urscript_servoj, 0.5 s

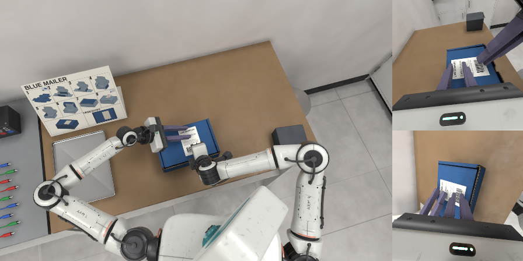R joints 117 2 -102 114 -107 69 5, 413 105 102, 54 23 -81, -74 -32 -58, 12. L joints 96 73 -102 115 -56 34 -45, 483 150 99, 34 -76 -55, -92 -40 -2, 29. Torso joints 307. Base. Camera 73 76 1181, 36 3 -93, 10 -100 1
servoj([2.0376, 0.0417, -1.7873, 1.9889, -1.8688, 1.2045, 0.0904]) # right
rq_move(230) # right
servoj([1.6697, 1.2695, -1.7812, 2.0124, -0.9748, 0.5983, -0.7924]) # left
rq_move(198) # left
set_torso([0.307])
set_base([0.000, 0.000, 0.0000])

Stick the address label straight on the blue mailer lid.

servoj([2.1159, 0.3905, -1.7472, 2.0160, -1.7008, 1.1812, -0.2697]) # right
rq_move(135) # right
servoj([1.7952, 1.6111, -1.6550, 2.0961, -0.8370, 0.9483, -0.8731]) # left
rq_move(134) # left
